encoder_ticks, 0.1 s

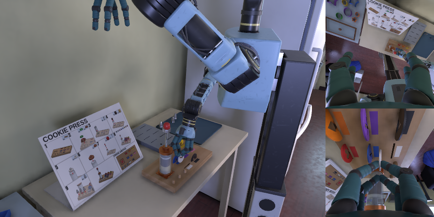R joints 30 45 -90 119 25 -53 -76, 266 -40 89, 14 39 -91, -94 33 0, 0, tips 18 -6 130, 19 7 130, -19 4 130, -19 -5 130. L joints 136 35 -100 75 -56 115 -45, 449 194 664, 0 0 -100, 0 -100 0, 112, tips 19 66 131, 19 -66 131, -19 -66 131, -19 66 131. Torso joints 883. Base. Camera 70 902 745, 26 -87 -41, -95 -30 2
2392,2558,1024,3400,2337,1449,1181,0,18,-6,130,19,7,130,-19,4,130,-19,-5,130,3598,2441,912,2906,1410,3358,1540,112,19,66,131,19,-66,131,-19,-66,131,-19,66,131,883,0,0,2048

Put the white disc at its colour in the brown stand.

2384,2555,1022,3410,2322,1439,1192,0,17,13,119,22,-23,110,-19,-23,110,-19,23,110,3598,2441,912,2906,1410,3358,1540,112,19,66,131,19,-66,131,-19,-66,131,-19,66,131,883,0,0,2048
